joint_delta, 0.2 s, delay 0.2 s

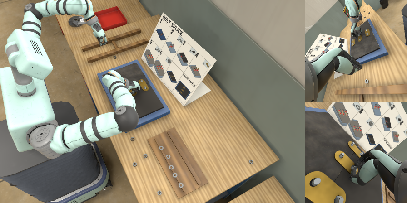R joints 118 47 -97 116 87 -85 126, 519 -35 896, 0 0 -100, 100 1 0, 6, tips 14 25 91, 15 50 92, 6 36 60. L joints 73 96 -41 112 145 -79 -6, 470 271 1004, -1 1 -100, -42 91 1, 0, tips 11 -40 102, 18 -37 104, 3 -41 105. Torso joints 155. Base. Camera 290 -717 1887, 25 50 -83, 90 -44 0

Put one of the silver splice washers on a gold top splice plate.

R500500500500500500500508t499494500i499508500m500500501 Lt504493497i499504498m501504498 B500500500
